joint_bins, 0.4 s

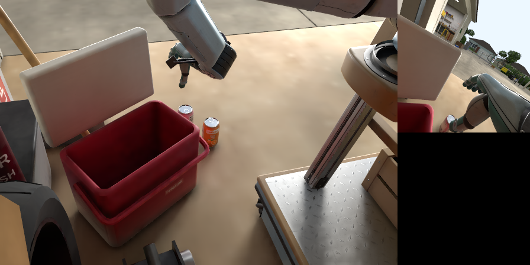R joints 17 77 -36 123 22 -54 54, 568 -545 405, 17 -40 -90, 6 -91 41, 86, tips 15 -4 124, 21 97 126, 4 98 125, -13 98 121, -27 95 107. Torso joints 327. Camera 766 324 988, -22 -69 -69, -96 26 4

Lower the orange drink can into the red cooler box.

192 133 149 84 82 200 142 230 128 128 128 128 128 128 128 128 128 128 128 128 128 128 128 131
